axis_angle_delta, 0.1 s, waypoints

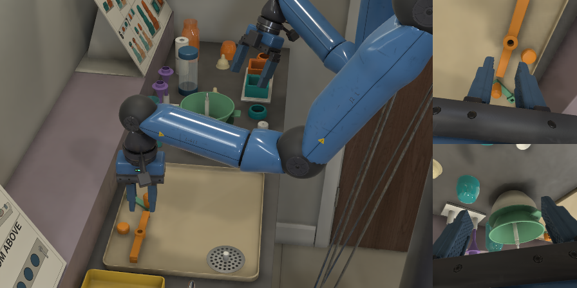R 344 -360 145, 32 30 -90, -69 73 1, 94. L 552 107 86, 0 0 -100, 100 5 0, 31. Base. Camera 350 1219 1034, 4 -82 -58, -100 -6 3

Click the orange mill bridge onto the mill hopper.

right position: -0.1 0.0 -0.1
left position: 0.3 2.0 -3.0; rotation: -0.02 0.05 -1.00 4.4
base: 0.0 0.0 0.0
